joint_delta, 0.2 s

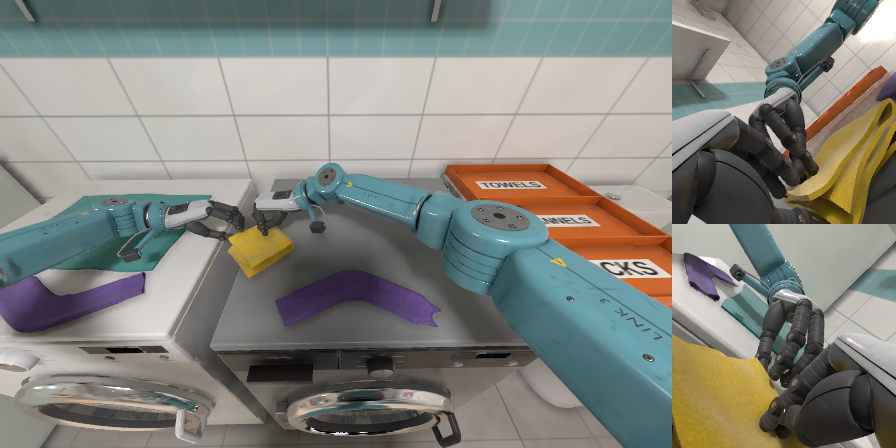R joints 98 -5 -93 44 -44 38 121, 621 176 28, 6 40 -91, 15 90 41, 0, tips 14 59 117, 21 42 123, 4 48 125. L joints 90 53 -92 62 -6 65 78, 612 246 31, 17 -65 -74, -19 72 -67, 21, tips 15 -29 124, 21 -65 125, 4 -65 125. Torso joints 184. Base. Head 0 40. Camera 208 0 395, 76 0 -65, 0 -100 0

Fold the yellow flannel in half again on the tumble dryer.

R499499500499500501499500t505513492i497484491m501489494 L500499501486499513500501t500500500i500500500m500500500 B500500500 E501500
